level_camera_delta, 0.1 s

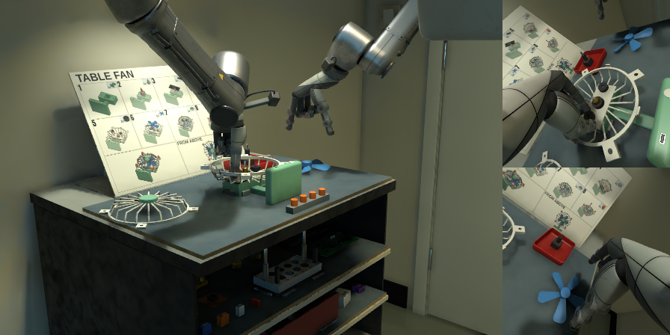R 137 233 1296, 0 100 0, -73 0 68, 73, tips 9 -10 133, 16 112 134, 7 47 80, -11 44 71. L -41 284 1095, 0 100 0, 13 0 -99, 7, tips 16 -34 134, 17 -66 135, 7 -48 68, -11 -46 61. Camera 346, 0 25 97, 100 2 0

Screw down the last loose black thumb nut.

R500500500500500500501t500499499i500500500m500500500r500500500 L498500501500468500501t500501500i500499500m500500500r500501500
